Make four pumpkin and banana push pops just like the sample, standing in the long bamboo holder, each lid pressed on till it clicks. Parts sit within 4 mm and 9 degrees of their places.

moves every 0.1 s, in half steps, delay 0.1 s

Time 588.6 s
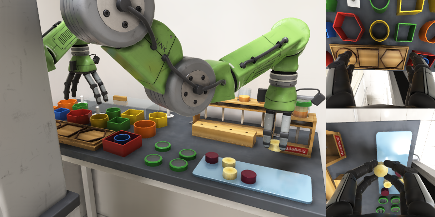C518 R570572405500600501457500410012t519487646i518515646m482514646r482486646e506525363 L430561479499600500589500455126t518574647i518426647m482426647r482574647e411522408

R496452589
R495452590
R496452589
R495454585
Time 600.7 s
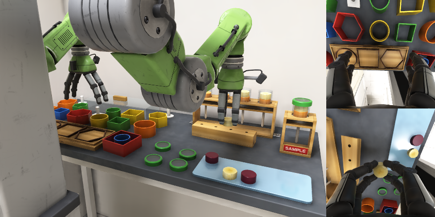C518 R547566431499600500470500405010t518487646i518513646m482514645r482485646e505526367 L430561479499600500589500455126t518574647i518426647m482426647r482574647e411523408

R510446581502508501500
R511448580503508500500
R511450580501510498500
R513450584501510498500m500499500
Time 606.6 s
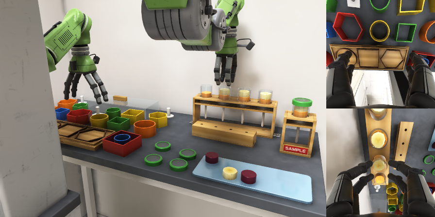C518 R555550482499600501457501410034t519475646i518525646m482525646r482475646e524505413 L430561479499600500589500455126t518574647i518426647m482426647r482574647e411523407

R492498420
R492510410
R493520405
R493532408e476520427 Le500502503
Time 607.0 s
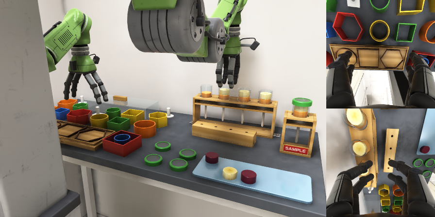C518 R554549466500600502457502410034t519475646i518525646m482525646r482475646e520511400 L430561479500600500589500455126t518574647i518426647m482426647r482574647e411523407

R494540411t500502500i500498500m500498500r500502500
R494544414i500495499m500496499r500504499
R493546415497502500500t500501500i500498500m500498500r500501500
R494548414t500502500i500496499m500496499r500504499
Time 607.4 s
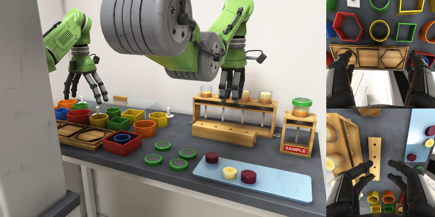C518 R553557446499600502457501410031t519476646i518524646m482524646r482477646e514517383 L430561479500600500589500455126t518574647i518426647m482426647r482574647e411523408

R497548414497500500500t500504499i500494499m500494499r500506499
R495546419t500500501i500501501m500501501r500499501
R494546427i500503501m500503501
R494538439t500498501r500496501
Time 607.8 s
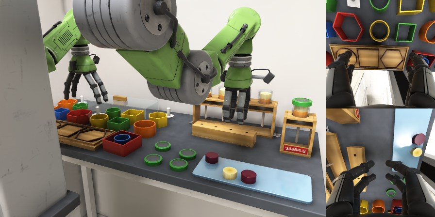C518 R552568428499600501457501410024t519479646i518519646m482519646r482481646e506524368 L430561479500600500589500455126t518574647i518426647m482426647r482574647e411523408

R494528452
R495518468
R497512478
R499506489
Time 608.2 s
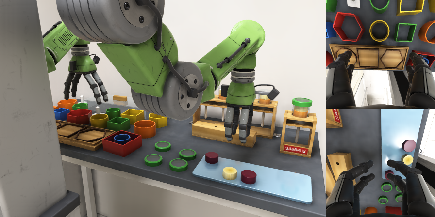C518 R551574417499600501457500410030t519477647i518523647m482523647r482477647e501527361 L430561479499600500589500455126t518574647i518426647m482426647r482574647e411523408

hold
hold
R498498499
B499500500
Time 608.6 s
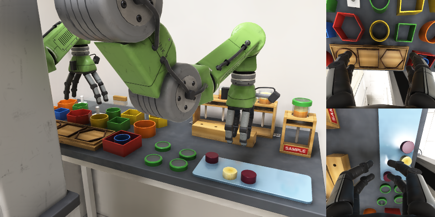C518 R551575416499600500457500410030t519477647i518523647m482523647r482477647e500527360 L430561479499600500589500455126t518574647i518426647m482426647r482574647e411523408

B491500500
B478500500
B470500500
B474500500
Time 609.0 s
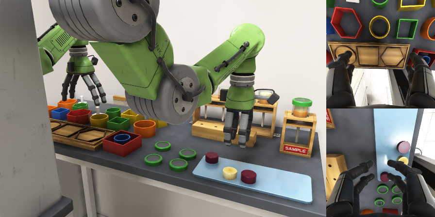C518 R548576412499600500457499410030t519477647i518523647m482523647r482477647e498527356 L428562475499600499589500455126t518574647i518426647m482426647r482574647e409523404

B487500500
hold
hold
hold
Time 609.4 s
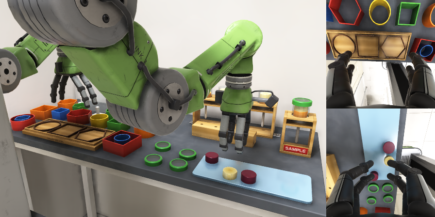C518 R545574404500600501457501410030t519477647i518523647m482523647r482477647e495527350 L424560467500600501589500455126t518574647i518426647m482426647r482574647e406523398

hold
hold
hold
hold
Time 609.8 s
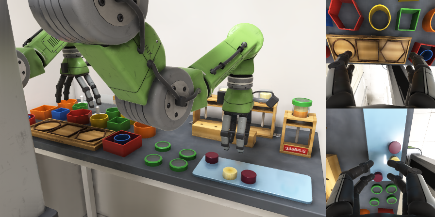C518 R546575407499600500457500410030t519477647i518523647m482523647r482477647e495527350 L426561470499600500589500455126t518574647i518426647m482426647r482574647e407523398

hold
hold
R500504500 L502502504
R495506491
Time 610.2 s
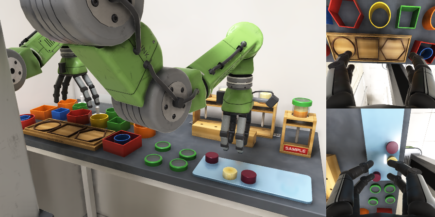C518 R546575406499600500457500410030t519477647i518523647m482523647r482477647e495527350 L425561469500600500589500455126t518574647i518426647m482426647r482574647e406523398

R489508479
R488510470
R486518466
R487524472
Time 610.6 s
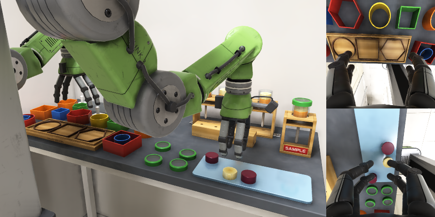C518 R544578402499600500457500410030t519477647i518523647m482523647r482477647e493527347 L425561469500600500589500455126t518574647i518426647m482426647r482574647e406523398

R489528481
R494528488
R498522493
R498514496
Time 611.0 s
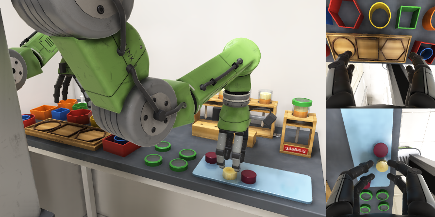C518 R542584398499600500457500410030t519477647i518523647m482523647r482477647e489529343 L425561469499600500589500455126t518574647i518426647m482426647r482574647e406523398

hold
hold
hold
hold
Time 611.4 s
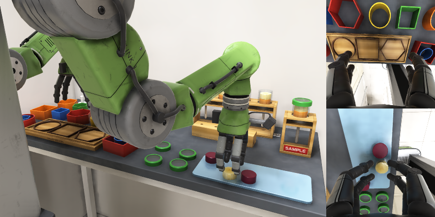C518 R542585397499600500457500410030t519477647i518523647m482523647r482477647e489530342 L425561469499600500589500455126t518574647i518426647m482426647r482574647e406523398

R498504499t500501500i500499500m500499500r500501500
R497508498t500504499i500494499m500494499r500506499
R495514496t500501500i500498500m500498500r500502500
R494518498
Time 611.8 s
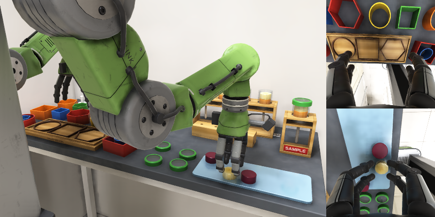C518 R541586397499600500457500410026t519479646i518521646m482521646r482479646e488530342 L425561469499600500589500455126t518574647i518426647m482426647r482574647e406523398

R496516499500498500500
R498510499i500501500m500501500r500499500
hold
hold
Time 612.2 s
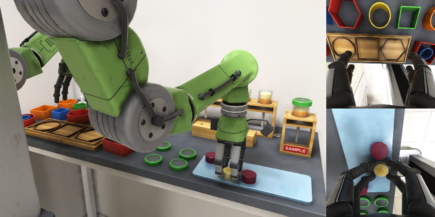C518 R541589397499600500457500410027t519478647i518521647m482521647r482479647e488531342 L425561469499600500589500455126t518574647i518426647m482426647r482574647e406523398

R498500499t500503500i500497500m500497500r500503500
Rt500505500i500495500m500495500r500505500
Rt500505500
Rt500505500i500495500m500495500r500505500
Rt500505500i500495500m500495500r500505500
